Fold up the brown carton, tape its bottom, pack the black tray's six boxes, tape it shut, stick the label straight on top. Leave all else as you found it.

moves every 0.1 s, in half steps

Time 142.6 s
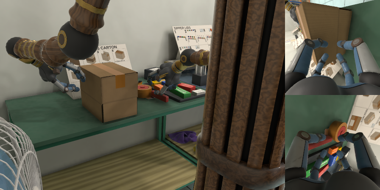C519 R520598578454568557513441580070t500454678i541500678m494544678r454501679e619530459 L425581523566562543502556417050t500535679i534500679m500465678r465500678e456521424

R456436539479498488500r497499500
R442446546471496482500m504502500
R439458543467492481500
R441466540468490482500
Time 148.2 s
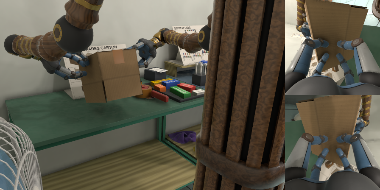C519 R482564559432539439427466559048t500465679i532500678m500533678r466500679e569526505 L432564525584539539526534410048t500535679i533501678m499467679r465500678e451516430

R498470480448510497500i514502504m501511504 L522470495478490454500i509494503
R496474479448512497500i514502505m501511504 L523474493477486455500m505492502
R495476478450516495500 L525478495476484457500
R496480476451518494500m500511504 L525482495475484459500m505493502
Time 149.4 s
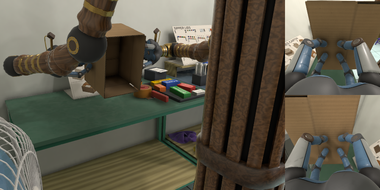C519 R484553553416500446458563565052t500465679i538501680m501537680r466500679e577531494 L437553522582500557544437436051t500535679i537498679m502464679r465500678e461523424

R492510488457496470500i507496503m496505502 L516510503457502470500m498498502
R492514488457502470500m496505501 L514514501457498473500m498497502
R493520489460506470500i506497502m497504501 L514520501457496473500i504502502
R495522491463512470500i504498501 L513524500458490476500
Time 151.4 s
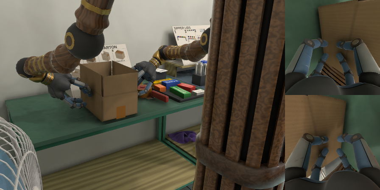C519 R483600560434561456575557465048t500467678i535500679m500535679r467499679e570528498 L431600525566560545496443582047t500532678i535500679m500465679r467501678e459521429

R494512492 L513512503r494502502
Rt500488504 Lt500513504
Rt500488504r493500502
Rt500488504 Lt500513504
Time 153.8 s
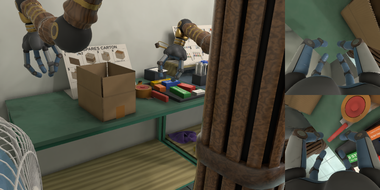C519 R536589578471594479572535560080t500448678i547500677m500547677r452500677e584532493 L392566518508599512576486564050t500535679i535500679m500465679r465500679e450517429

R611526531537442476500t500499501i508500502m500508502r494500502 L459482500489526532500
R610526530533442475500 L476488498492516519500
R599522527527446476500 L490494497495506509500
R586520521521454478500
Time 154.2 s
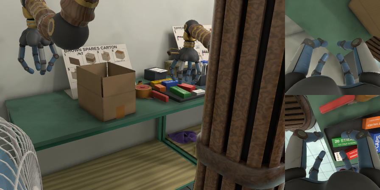C519 R557594584491599493546511588086t500447679i552500679m500552679r448500679e589533488 L387564518497600506583499556050t500535679i535500679m500465679r465500679e448515430

R561514514515466484500
R538508510512480489500m500501500
R517504504505492494500
R506500499
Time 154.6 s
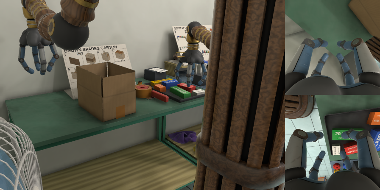C519 R567596587500600500530500595087t500446679i553500679m500553679r447500679e591533486 L387564518497600506583499556050t500535679i535500679m500465679r465500679e448515430

hold
hold
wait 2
B504500500
B514499499
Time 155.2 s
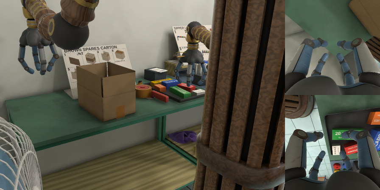C519 R567596587500600500531500595087t500446679i553500679m500553679r447500679e591533486 L387564518497600506583499556050t500535679i535500679m500465679r465500679e448515430

B525499499
B531499499
B531498499
B525498499
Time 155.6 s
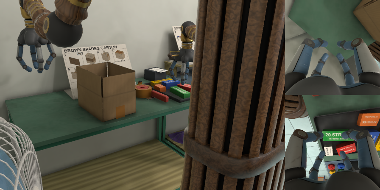C519 R560596597500600500531500595087t500446679i553500679m500553679r447500679e583533497 L380565528497600506583499556050t500535679i535500679m500465679r465500679e440514441

B514499499
hold
hold
hold
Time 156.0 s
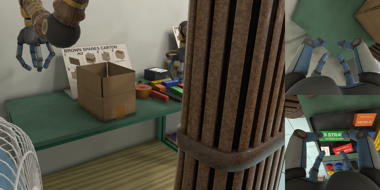C519 R559596600500600500531500595087t500446679i553500679m500553679r447500679e582533498 L378564532497600506583499556050t500535679i535500679m500465679r465500679e439515443

hold
hold
hold
hold
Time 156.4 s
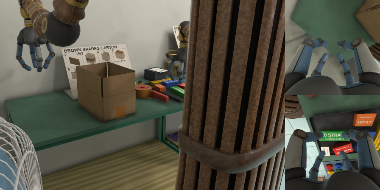C519 R558596601500600500531500595087t500446679i553500679m500553679r447500679e582533499 L378565533497600506583499556050t500535679i535500679m500465679r465500679e438515444

hold
hold
hold
R498508499t500498500i503500500m500502500r497500500
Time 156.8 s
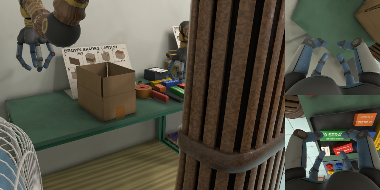C519 R558596600500600500531500595087t500446679i553500679m500553679r447500679e582533499 L378564532497600506583499556050t500535679i535500679m500465679r465500679e439515444

R496520499
R497536497i502500500m500502500
R499546494
R498548493
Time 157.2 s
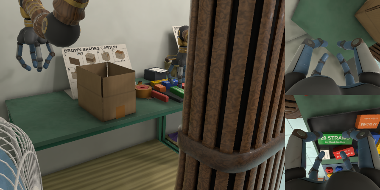C519 R557604600500600499531500595091t500445679i556500679m500555679r444500679e582533499 L378565533497600506583499556050t500535679i535500679m500465679r465500679e438515444

R498544493
R501532496
R501518498
R500506500
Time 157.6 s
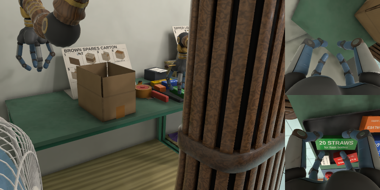C519 R557611599500600500531500595091t500445679i556500679m500555679r444500679e582533498 L378564532497600506583499556050t500535679i535500679m500465679r465500679e439515444

hold
hold
hold
Rt500505500i495500500m500495500r505500500
L501498498
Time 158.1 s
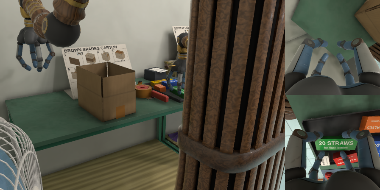C519 R557611600500600500531500595087t500447679i554500679m500554679r446500679e582533498 L378564532497600506583499556050t500535679i535500679m500465679r465500679e439515444

Rt500505500i495500500m500495500r505500500
Rt500505500i495500500m500495500r505500500
Rt500505500i495500500m500495500r505500500
Rt500505500i495500500m500495500r505500500
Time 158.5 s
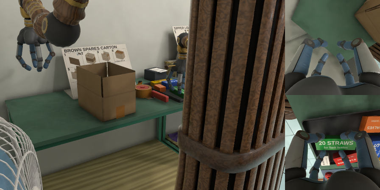C519 R557611600500600500531500595075t500453679i548500679m500548679r452500679e582533498 L378564532497600506583499556050t500535679i535500679m500465679r465500679e438515444

Rt500505500i495500500m500495500r505500500
Rt500505500i495500500m500499500r505500500
Rt500499500i495500500r500500499
R501500498t500503499i496500499m500495499r505500499
Rt500505498i493501497m500490497r508499497
Ri494501497m501491497
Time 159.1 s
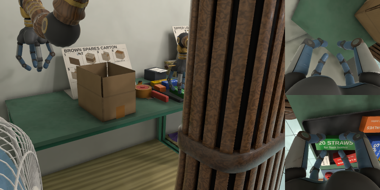C519 R557611600500600500531500595069t500456679i543499679m499545679r455501679e582533498 L378564532497600506583499556050t500535679i535500679m500465679r465500679e438515444

Rm501493498
R503494497t500504499i494501499m501494499r507499499
R501482498t500505499i493501498m501493498r508499498
R497460497500498500500t500504499i492501498m501492498r508499498
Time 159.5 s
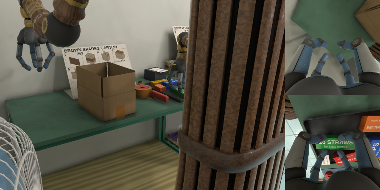C519 R557610599500600500531500595062t500459678i542499678m498541678r459501678e582533498 L378564532497600506583499556050t500535679i535500679m500465679r465500679e438515444

R494432495500496500500t500505498i491502497m502492497r508499497
R479418488500488500500t500505498i491502497m502491497r508499497
R454416481500478500500
R430418472500466500500
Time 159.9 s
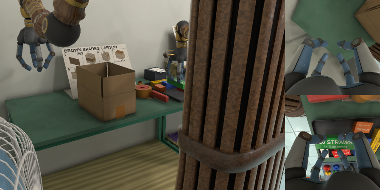C519 R553596598500600500524500597060t500460678i540497678m497540678r460502677e582533497 L378564533497600506583499556050t500535679i535500679m500465679r465500679e438515444

R415420465498456499500
R405422462500452500500
R401424461502452501500
R400428458506450502500
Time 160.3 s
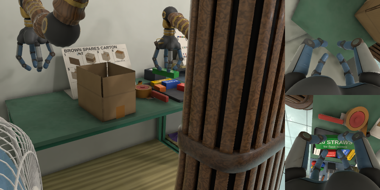C519 R531576590499600502487498599060t500460678i540497678m497540678r460503677e578533499 L378564533497600506583499556050t500535679i535500679m500465679r465500679e438515444

R399432457512448504500
R397436455515448507500
R397438455515450510500
R397442455514450508500
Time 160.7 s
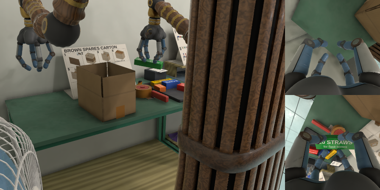C519 R511563582494599510454488588059t500460678i540497678m497539678r460503677e575533498 L378564532497600506583499556050t500535679i535500679m500465679r465500679e438515444

R394448456513448506500
R390460455510448503500
R388474454506450499500
R386482454504452495500
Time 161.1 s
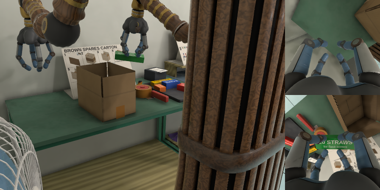C519 R483553571486598515421480558059t500460678i540497678m497539678r460503677e566531501 L378564532497600506583499556050t500535679i535500679m500465679r465500679e438515444

R386486454502452494500
R386490454502452494500
R392492456501454493500
R409504463496462492500
